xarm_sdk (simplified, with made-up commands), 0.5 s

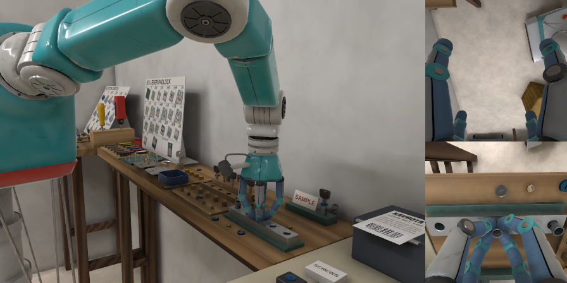R 325 -509 30, 0 2 -100, 89 45 1, 7, tips 0 -9 123, 11 0 122, 0 11 124, -10 0 123. L 269 502 238, 0 0 -100, 42 -91 0, 126, tips 0 73 123, 73 0 123, 0 -73 123, -73 0 123. Base. Camera -240 -864 294, 75 64 -18, 65 -76 0
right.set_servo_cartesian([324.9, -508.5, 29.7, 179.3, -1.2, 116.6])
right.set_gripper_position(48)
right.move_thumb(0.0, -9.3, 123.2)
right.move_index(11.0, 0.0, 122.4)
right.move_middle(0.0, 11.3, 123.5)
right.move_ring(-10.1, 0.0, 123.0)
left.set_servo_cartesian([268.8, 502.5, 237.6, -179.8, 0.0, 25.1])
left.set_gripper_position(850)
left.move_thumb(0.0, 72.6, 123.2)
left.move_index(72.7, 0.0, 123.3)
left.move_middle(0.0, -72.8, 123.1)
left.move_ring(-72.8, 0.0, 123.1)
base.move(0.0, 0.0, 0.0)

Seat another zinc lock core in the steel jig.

right.set_servo_cartesian([324.8, -508.6, 29.5, 179.3, -1.2, 116.6])
right.set_gripper_position(110)
right.move_thumb(0.0, -14.7, 123.5)
right.move_index(16.6, 0.0, 122.8)
right.move_middle(0.0, 16.6, 123.8)
right.move_ring(-15.6, 0.0, 123.4)
left.set_servo_cartesian([268.8, 502.4, 237.6, -179.8, 0.0, 25.1])
left.move_thumb(0.0, 72.7, 123.1)
left.move_index(72.4, 0.0, 122.7)
